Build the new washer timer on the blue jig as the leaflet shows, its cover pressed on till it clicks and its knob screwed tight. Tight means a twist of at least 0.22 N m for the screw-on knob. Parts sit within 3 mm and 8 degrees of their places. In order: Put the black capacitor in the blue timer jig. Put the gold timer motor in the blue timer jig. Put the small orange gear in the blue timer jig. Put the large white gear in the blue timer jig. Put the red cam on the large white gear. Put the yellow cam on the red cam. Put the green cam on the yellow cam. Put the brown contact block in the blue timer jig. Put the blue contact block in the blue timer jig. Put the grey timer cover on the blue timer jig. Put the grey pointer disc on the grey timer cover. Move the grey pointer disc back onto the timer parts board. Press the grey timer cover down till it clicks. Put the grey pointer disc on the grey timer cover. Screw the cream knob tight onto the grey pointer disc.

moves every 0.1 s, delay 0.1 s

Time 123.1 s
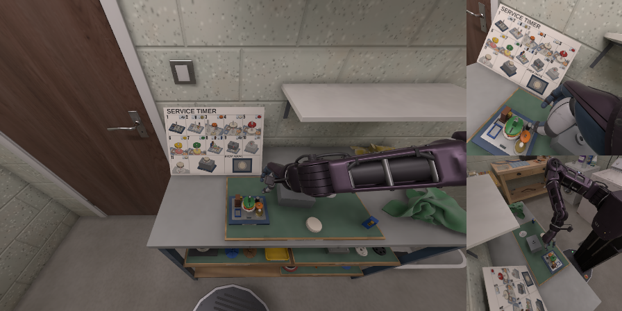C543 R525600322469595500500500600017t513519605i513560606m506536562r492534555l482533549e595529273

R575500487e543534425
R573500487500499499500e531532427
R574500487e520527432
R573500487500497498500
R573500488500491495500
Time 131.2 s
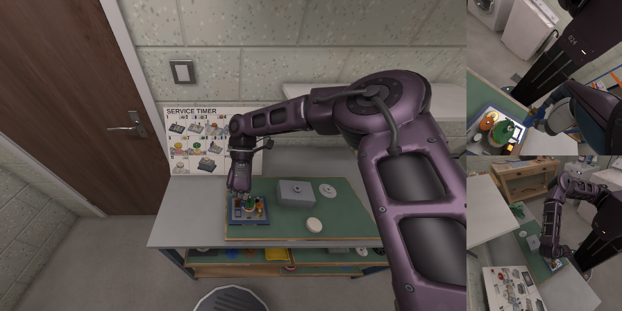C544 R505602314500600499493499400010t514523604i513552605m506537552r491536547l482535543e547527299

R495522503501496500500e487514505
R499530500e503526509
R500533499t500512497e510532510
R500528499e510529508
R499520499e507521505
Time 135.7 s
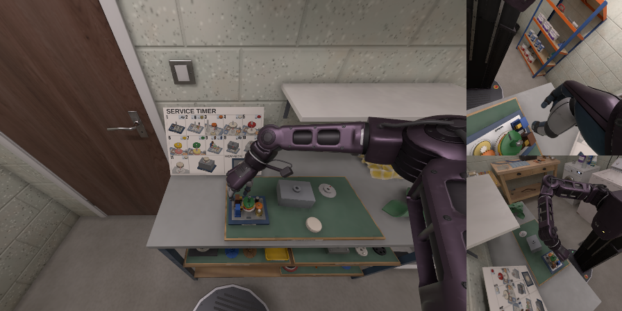C543 R503604315499600500407499462017t513519604i513560605m505536562r491534554l482532549e575538293

R536499512500554500500
R547499515500551500500e515460470
R546499515500543500500e507465475
R539499513500533500500e499471482
R533500512500527500500e500480487
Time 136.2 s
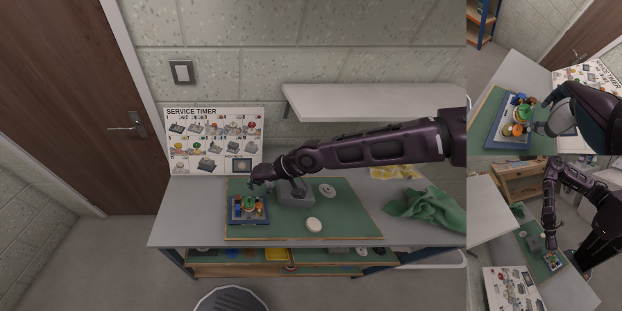C543 R520604321499600500410499544017t513519604i513560605m505536562r491534555l482532550e584521280

R533500512500526499500e511494486
R542500514499532500500e536521478
R556500519500542500500e551543470
R560503521500544499500e548552471
R553507519500540499500e534549478
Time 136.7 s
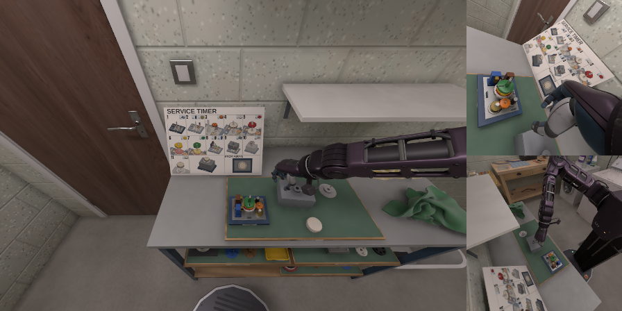C543 R540605327499600500443500582017t513519604i513560605m505536562r491534555l482532550e595524270

R536516513500529499500e520543489
R522525509500519499500
R511526504500509499500
R504521501
R500511499
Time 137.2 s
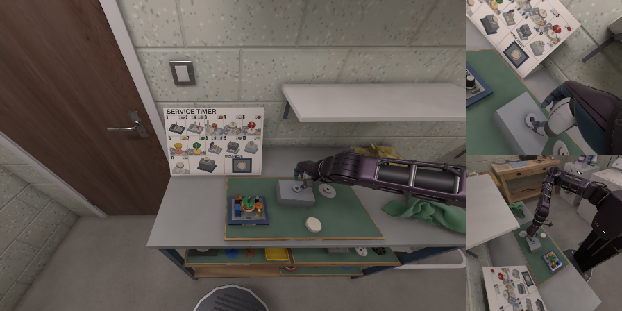C543 R557613333500600500484500599017t513519604i513560605m505536562r491534555l482532550e604542265

hold
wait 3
Ri500501500
Rt500495501i501507501m500501507
Rt500485502i500517501m499506523
Rt500476500i503523500m499528539
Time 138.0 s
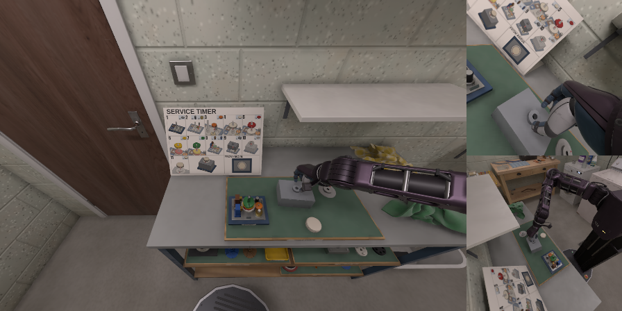C543 R557616333500600500484500599018t513518605i513562606m505536564r491534555l482532550e604544266

Rt500476498i506519499m500548535
Ri506513497m500542520
Ri504506498m502527504
Rm501513499
hold
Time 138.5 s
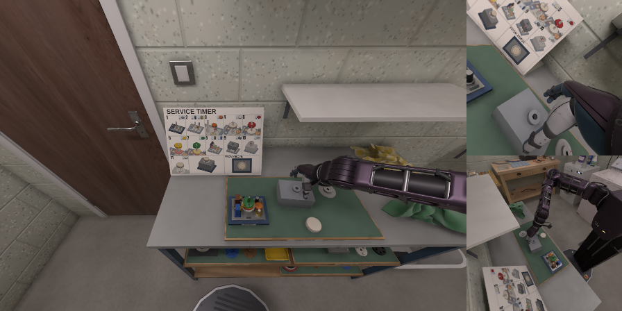C543 R557616333500600500484500599081t512491604i519588605m504583606r491534555l482532550e604544266

hold
hold
R499503501t500509501i500493501m500493500
R499507502t500516501i500484501m500487500
R499513502i500485501m500487500
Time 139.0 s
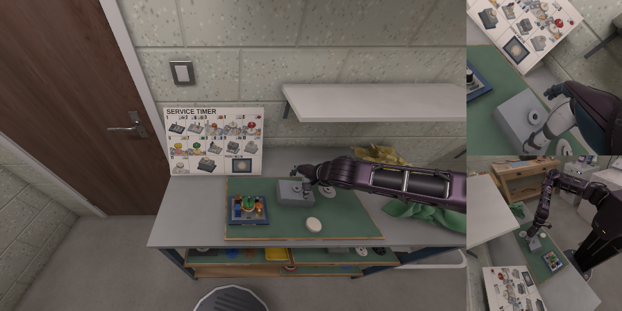C543 R557616334500600500484500599078t513494604i520585605m505586605r491534555l482532550e604544266

R500516501t500511500i500487500m500487500
R500513500t500502500i500498500m500497500
R499507500t500508500i500496500m500495500r500500499l501501499
R498502500t500502500i500499500m501500500r500500501l501501500
Rt500507500i500497500m500497500r500499500
